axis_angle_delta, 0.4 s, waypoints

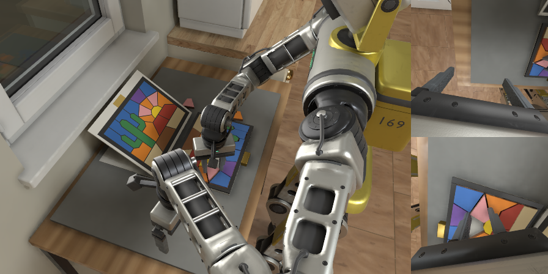R 303 79 46, 1 -1 -100, 87 49 0, 38. L 296 341 170, 1 0 -100, -18 -98 0, 110. Base. Camera 132 637 839, 22 -63 -75, -94 -33 0

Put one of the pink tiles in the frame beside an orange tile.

right position: -0.1 0.2 0.1; gripper: 3.5
base: 0.0 0.0 0.0
